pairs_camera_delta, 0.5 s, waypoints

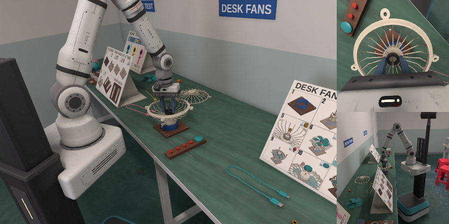R 2 -11 1107, 11 88 46, -96 -3 29, 35. Base. Camera 603, -11 -88 -46

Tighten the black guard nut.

position x=+2 y=+1 z=+1 rotation rx=+6.7 ry=+55.0 rz=+29.1 grip=-6 | base forward=+0 left=+0 turn_left=+0.0
